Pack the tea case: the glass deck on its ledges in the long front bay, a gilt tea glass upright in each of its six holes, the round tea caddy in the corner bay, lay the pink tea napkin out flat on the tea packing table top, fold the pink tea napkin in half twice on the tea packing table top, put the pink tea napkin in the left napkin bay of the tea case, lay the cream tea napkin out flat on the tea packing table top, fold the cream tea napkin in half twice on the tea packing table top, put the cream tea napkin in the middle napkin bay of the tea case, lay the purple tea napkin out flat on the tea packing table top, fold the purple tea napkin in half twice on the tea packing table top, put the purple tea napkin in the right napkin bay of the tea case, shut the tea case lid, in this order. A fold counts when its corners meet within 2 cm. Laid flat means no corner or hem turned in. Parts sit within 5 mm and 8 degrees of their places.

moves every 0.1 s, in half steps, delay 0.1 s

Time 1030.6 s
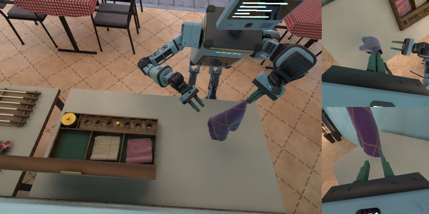C560 R573710369568538438432500426034e491721457 L609656349469594489427483567002e664643411

L500498500508472501500
L502500500508474503500
L498500502508474503500
L500500502508474503500
L500498502508474503500
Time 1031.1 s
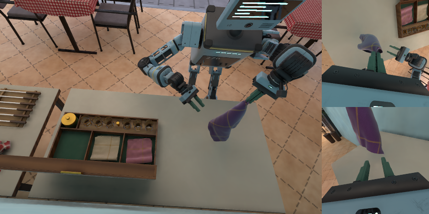C560 R574710369568538438432500426034e491721457 L609656349469594489415478547002e664643410

L500498500508472503500
L498500500510472503500
L498500500510474503500
L500500500508474503500
L502498500508472503500
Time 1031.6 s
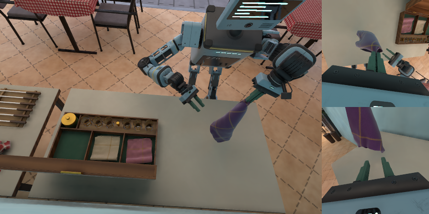C560 R573710369568537438432500426034e491721457 L609656349469594489406471519002e664643411

L502498500508472503500
L500498502508474503500
L500500502508474501500
L500500500508472503500e500492502
L500498500508472503500
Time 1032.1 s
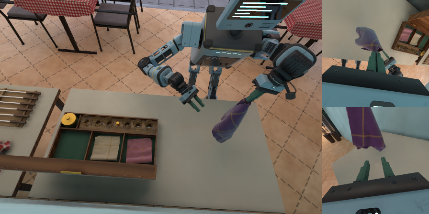C560 R573710369568538438432500426034e491721457 L609656350469595489405469495002e664643410

L502496502508474503500
L500498502510474503500
L500500500510474503500
L498500500508472503500
L500500502508472503500
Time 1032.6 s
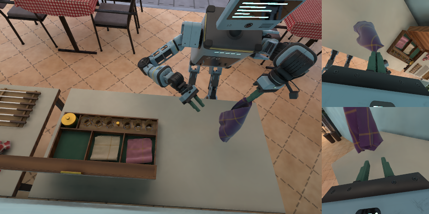C560 R573710369568537438432500426034e491721457 L609655350469595489411467468002e664642411

L502500502508474503500
L500500500508474503500
L498500500508474503500
L498500500508474503500
L500500500508472503500
